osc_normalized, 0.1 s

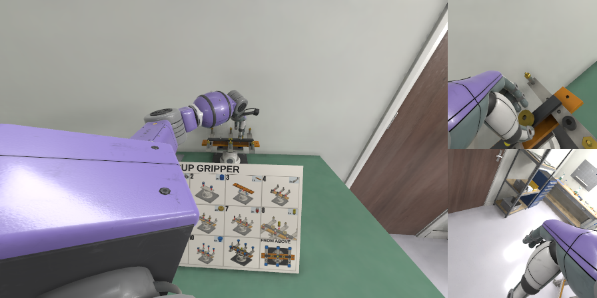R 380 -438 476, 0 0 -100, 98 -18 0, 96, tips 15 -12 123, 21 106 124, 4 106 125, -13 107 122. L 516 654 178, 3 1 -100, -63 -78 -3, 33, tips 15 -23 124, 24 -71 125, 6 -71 125, -10 -40 66. Base. Head 63 32. Camera 127 80 516, 39 76 -52, 89 -45 0

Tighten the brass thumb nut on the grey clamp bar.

[0.000, 0.000, 0.000, 0.000, 0.000, 0.000, -1.00, 0.000, 0.000, 0.000, 0.000, 0.000, 0.000, 0.000, 0.000, 0.000, 0.000, 0.000, 0.000, -0.011, 0.037, 0.000, -0.003, -0.008, 0.047, 0.30, 0.000, 0.000, 0.000, 0.000, 0.000, 0.000, 0.000, 0.000, 0.000, 0.000, 0.000, 0.000, 0.000, 0.000, 0.000, 0.000, 0.000]
